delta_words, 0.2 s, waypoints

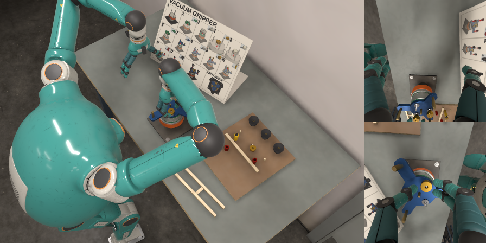R -45 1126 722, 0 100 0, -76 0 -65, 30, tips 0 -24 146, 12 23 147, -12 22 146. L -168 1120 931, -1 100 0, 82 1 57, 126, tips 0 84 140, 12 -83 141, -12 -83 141. Base. Camera 1284, 0 86 51, 100 0 0

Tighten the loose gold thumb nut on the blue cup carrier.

R left 1 ccw 26 open 1t500501500i500501500m500500500 L right 0t500501500i500501500m500500500 B500500500
